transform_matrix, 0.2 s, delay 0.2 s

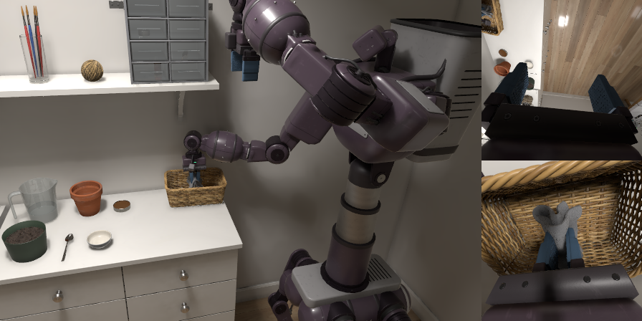R 579 -393 895, -1 11 -99, 100 -5 -2, 15. L 524 75 1464, 0 0 -100, 0 100 0, 94. Camera 801 987 1686, -26 -86 -45, -96 27 4
right matrix: 0.053 0.999 -0.012 0.579 0.993 -0.051 0.109 -0.393 0.108 -0.017 -0.994 0.895; gripper: 0.015
left matrix: -1.000 0.000 -0.004 0.524 0.000 1.000 -0.002 0.075 0.004 -0.002 -1.000 1.464; gripper: 0.094

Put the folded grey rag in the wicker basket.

right matrix: 0.065 0.998 -0.008 0.578 0.985 -0.062 0.162 -0.392 0.161 -0.018 -0.987 0.842; gripper: 0.008
left matrix: -1.000 0.001 -0.004 0.524 0.001 1.000 -0.002 0.075 0.004 -0.002 -1.000 1.464
